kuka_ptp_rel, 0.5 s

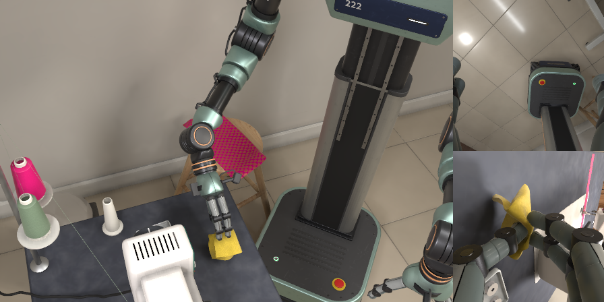R joints -7 14 80 68 -47 -77, 491 -201 840, 56 57 -60, 42 43 80, 0, tips 0 -9 146, 12 7 147, -12 5 147. L joints 24 0 77 0 -101 90, 544 237 926, 0 0 -100, 0 -100 0, 126, tips 0 75 145, 12 -74 147, -12 -74 147. Torso joints 862. Camera 1142 54 1891, -63 -25 -74, -41 91 4

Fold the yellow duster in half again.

R: PTP_REL {A1 -0.79, A2 1.28, A3 -4.64, A4 15.91, A5 1.12, A6 -13.93}
